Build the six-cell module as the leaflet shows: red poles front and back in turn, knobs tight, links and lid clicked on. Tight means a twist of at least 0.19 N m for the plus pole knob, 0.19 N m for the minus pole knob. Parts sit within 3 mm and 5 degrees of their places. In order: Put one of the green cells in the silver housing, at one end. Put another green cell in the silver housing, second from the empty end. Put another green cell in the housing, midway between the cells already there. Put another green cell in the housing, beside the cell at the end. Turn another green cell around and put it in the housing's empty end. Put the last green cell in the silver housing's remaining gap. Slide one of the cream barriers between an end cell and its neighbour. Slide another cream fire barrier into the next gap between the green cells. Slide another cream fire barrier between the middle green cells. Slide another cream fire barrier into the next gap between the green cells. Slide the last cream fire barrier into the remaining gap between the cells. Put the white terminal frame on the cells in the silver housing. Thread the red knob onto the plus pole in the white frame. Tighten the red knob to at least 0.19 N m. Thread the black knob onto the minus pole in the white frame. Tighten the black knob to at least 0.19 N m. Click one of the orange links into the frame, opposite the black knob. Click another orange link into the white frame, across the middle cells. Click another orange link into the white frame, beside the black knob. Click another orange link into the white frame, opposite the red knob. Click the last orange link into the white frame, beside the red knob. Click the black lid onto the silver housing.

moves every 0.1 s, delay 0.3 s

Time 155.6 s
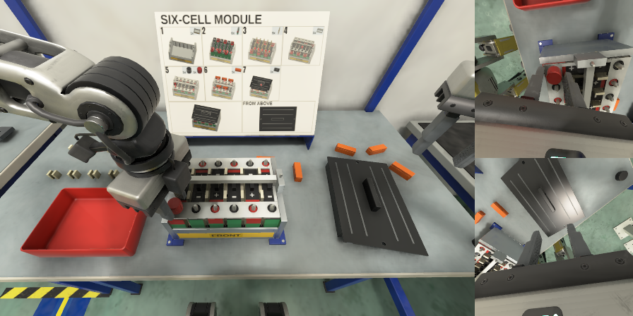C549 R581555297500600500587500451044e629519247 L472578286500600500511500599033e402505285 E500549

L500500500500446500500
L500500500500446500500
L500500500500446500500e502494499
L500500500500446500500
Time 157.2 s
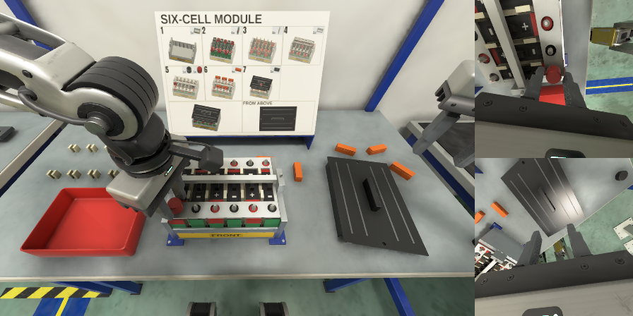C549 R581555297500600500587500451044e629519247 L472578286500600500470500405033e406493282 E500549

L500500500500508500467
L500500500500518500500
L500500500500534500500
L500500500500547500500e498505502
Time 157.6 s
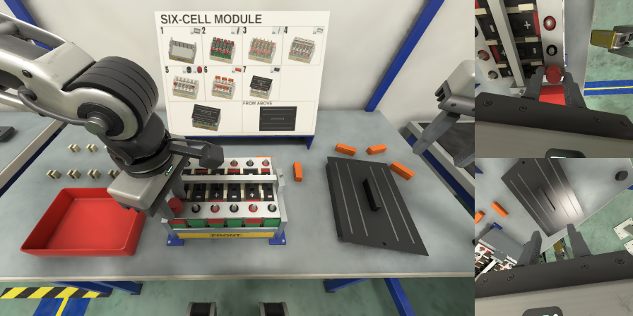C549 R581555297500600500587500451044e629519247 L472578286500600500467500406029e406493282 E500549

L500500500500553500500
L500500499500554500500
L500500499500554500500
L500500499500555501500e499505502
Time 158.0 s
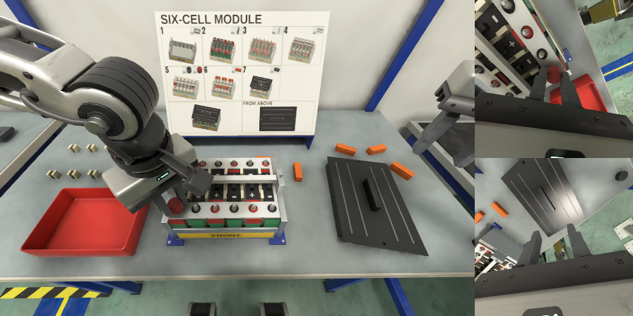C549 R581555297500600500587500451044e629519247 L472578286500600500417500444023e405496283 E500549

L499500499500555501500
L499500499500554500500
L499500499500554500500e498505501
L499500499500554501500
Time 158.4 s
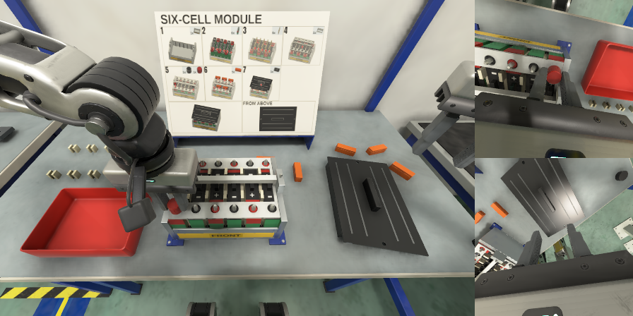C549 R581555297500600500587500451044e629519247 L472578286500600500403500524023e404500284 E500549

L499500499500554501500
L499500499500554501500
L498500500500555501500e499504500
L498500500500555501500
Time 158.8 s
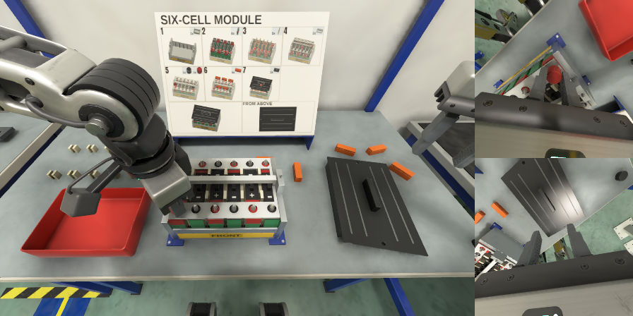C549 R581555297500600500587500451044e629519247 L472578286501600500443500582023e403502285 E500549

L498500500500554501500
L498500500500554500500e498503500
L498500500500554500500
L498500500500554501500
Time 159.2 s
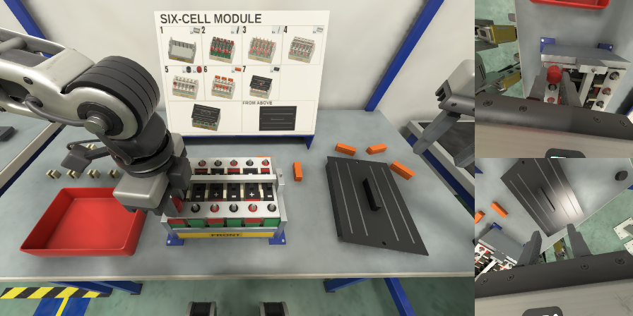C549 R581555297500600500587500451044e628519247 L472578286500600500532500595023e402505285 E500549

L499500501500554501500
L499499501500554501500e498503501
L499499501500554500500
L499499501500555500500
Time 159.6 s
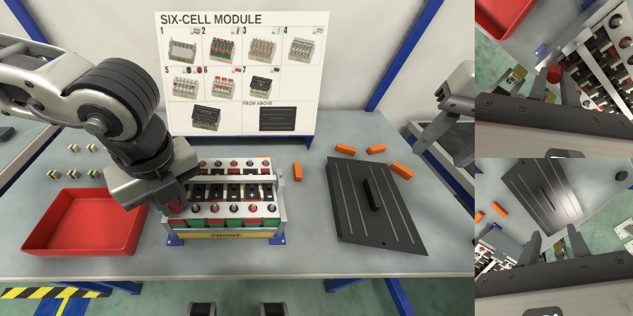C549 R581555297500600500587500451044e629519247 L472578286500600500591500541023e402508286 E500549

L499499501500555500500e500502500
L499499501500554500500
L500499501500554500500
L500499501500552500500
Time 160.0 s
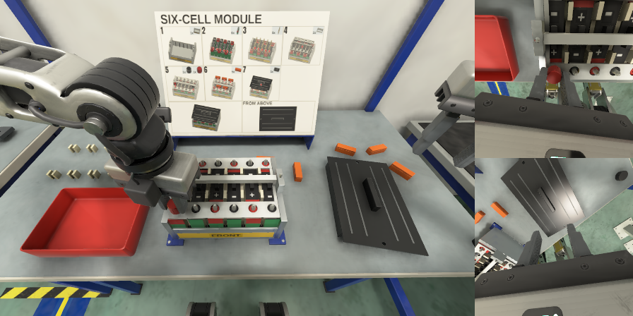C549 R581555297500600500587500451044e629519247 L472578286500600500592500460023e401509286 E500549

L500499501500542500500e499500500
L500499500500529500510
L500500500500508500500
L500501500500488500500
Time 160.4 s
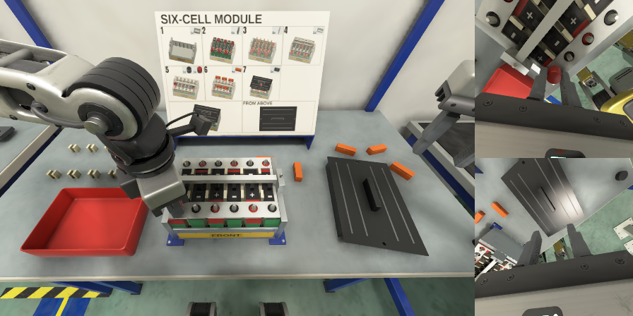C549 R581555297500600500587500451044e629519247 L472578286500600500540500408023e401511286 E500549

L500501500500468500500
L500500500500453500500
L500500500500447500500e501494499
L500500500500446500500
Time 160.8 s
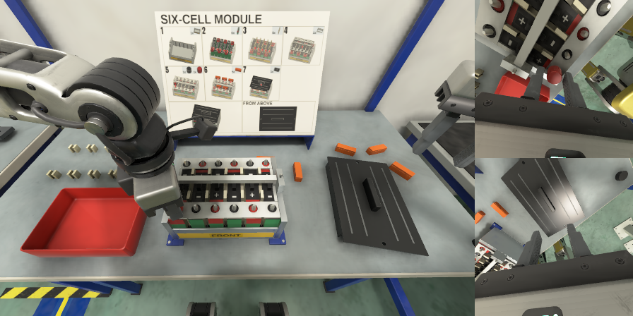C549 R581555297500600500587500451044e629519247 L472578286500600500552500415033e401511286 E500549

L500500500500446500500
L500500500500446500500e501494499
L500500500500446500500
L500500499500446500500
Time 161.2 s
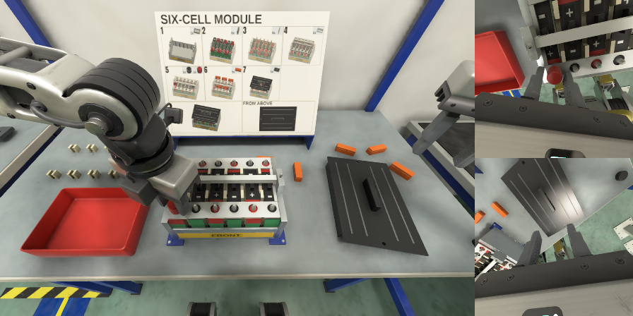C549 R581555297500600500587500451044e629519247 L472578286500600500598500479033e401510286 E500549

L500500500500445500500e501494499
L500500500500445500500
L500500500500446500500
L500500500500446500500e502493498
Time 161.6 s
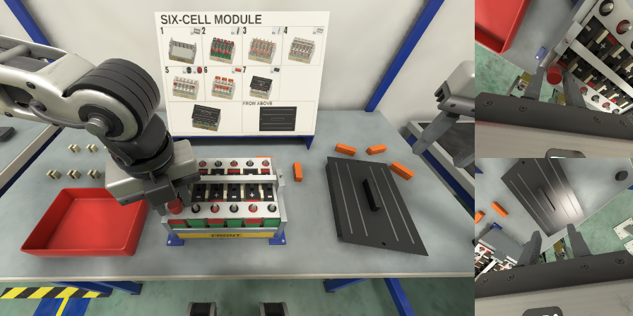C549 R581555297500600500587500451044e629519247 L472578286500600500587500550033e401508286 E500549

L500500500500446500500
L500499500501446500500
L500499500501446500500
L500500500500446500500e502494499
